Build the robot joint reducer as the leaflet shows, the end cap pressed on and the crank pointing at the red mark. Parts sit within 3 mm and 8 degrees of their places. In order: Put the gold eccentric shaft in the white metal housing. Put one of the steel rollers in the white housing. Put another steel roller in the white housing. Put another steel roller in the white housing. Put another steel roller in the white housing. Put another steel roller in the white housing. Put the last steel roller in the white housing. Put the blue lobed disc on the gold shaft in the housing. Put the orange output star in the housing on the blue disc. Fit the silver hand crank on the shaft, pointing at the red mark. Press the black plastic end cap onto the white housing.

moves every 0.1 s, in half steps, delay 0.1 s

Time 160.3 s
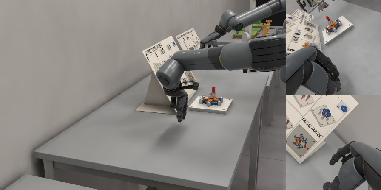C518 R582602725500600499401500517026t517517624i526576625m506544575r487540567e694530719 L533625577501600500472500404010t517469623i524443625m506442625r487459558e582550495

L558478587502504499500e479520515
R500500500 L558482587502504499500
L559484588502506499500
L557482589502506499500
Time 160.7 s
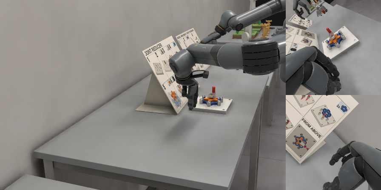C518 R582602725500600499401500517026t517517624i526576625m506544575r487540567e693529719 L546620596501600501468501405010t517469623i524443625m506442625r487458557e577554499

L560484590503506498500
L559484588
L556488583503504501500
L552490576503506501500
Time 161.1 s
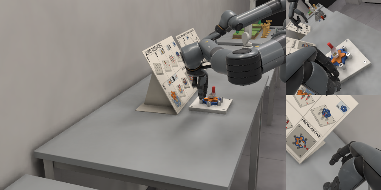C518 R582602725500600499401500517026t517517624i526576625m506544575r487540567e693529719 L558617616503600502465502406010t517469623i524443625m506442625r487458557e568564508

L547494568502504499500
L537498555502502499500
L529502541502502499500
L519506528
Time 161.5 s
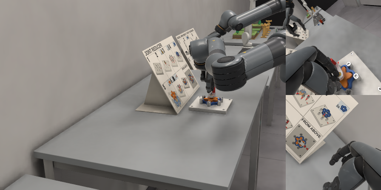C518 R582602725500600499401500517026t517517624i526576625m506544575r487540567e694529719 L568615631503600502462503408010t517469623i524443625m506442625r487458557e562571520

L512508516e493502516
L504504507e497498506
hold
hold
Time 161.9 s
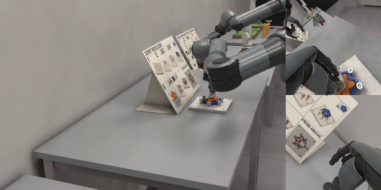C518 R582602725500600499401500517026t517517624i526576625m506544575r487540567e693529719 L571617635503600502461503408010t517469623i524443625m506442625r487458557e560572524

L501508497501500502500
L501514497
L499512498
L500510500
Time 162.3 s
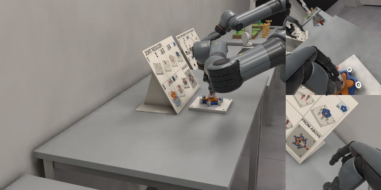C518 R582602725500600499401500517026t517517624i526576625m506544575r487540567e693529719 L571618635503600503461504408010t517469623i524443625m506442625r487458557e560573523

hold
hold
hold
L500502500t503477492i499512495m500511495r500499500
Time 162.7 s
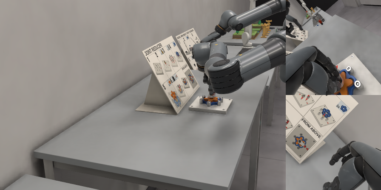C518 R582602725500600499401500517026t517517624i526576625m506544575r487540567e693529719 L571620635503600503461504408010t517469623i524443625m506442625r487458557e561574523

L500506500t504470488i499516493m500515493
L500508500t504469487
L500510500i499516493m500516492r500500499
L500512500
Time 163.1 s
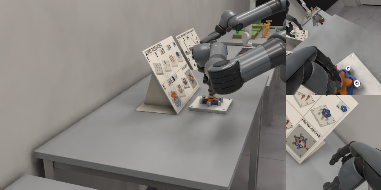C518 R582602725500600499401500517026t517517624i526576625m506544575r487540567e693529719 L571620635503600503461504408009t517468623i524444624m506442625r486457557e561574523

L500514500
L500516500
hold
hold
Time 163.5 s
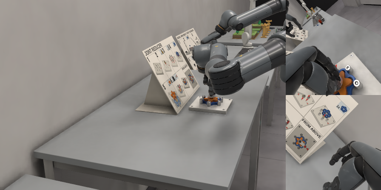C518 R583602725500600499401500517026t517517624i526576625m506544575r487540567e693529719 L571621635502600503461504408008t517468623i524445624m506443624r486457556e561575523

hold
L499504498
L499498498
L500494500
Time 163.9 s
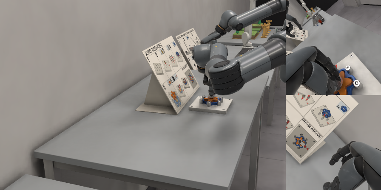C518 R583602725500600499401500517026t517517624i526576625m506544575r487540567e693529719 L571621635502600503461504408008t517468623i524445624m506442625r486457556e561574523

L500490500
L500490500
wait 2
L500496500t501484495i499508497m500508496
L500498500t500499500i500501500m500501500
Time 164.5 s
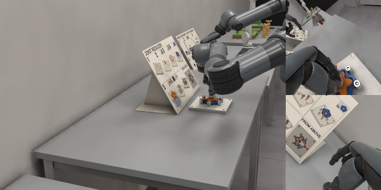C518 R582602725500600499401500517026t517517624i526576625m506544575r487540567e694529719 L571621635503600503461504408009t517468623i524444624m506442625r486457556e561574523

L500500500t500501500i500499500m500499500
Lt500501500i500499500m500498500
Lt500501499i500498499m500498499
L499498498t500502499i500498499m500497499
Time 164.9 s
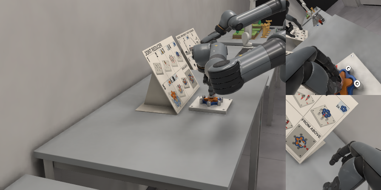C518 R582602725500600499401500517026t517517624i526576625m506544575r487540567e694529719 L571621635502600503461504408014t517471624i524442625m506440625r486457556e561574523

L499488498t500507500i501489500m500491500r500501504
L502478499t500508500i501485500m500490500r500501505
L502464499t500504500i501489500r500500506
L496450498t500499500i500497500m500498500r500501506
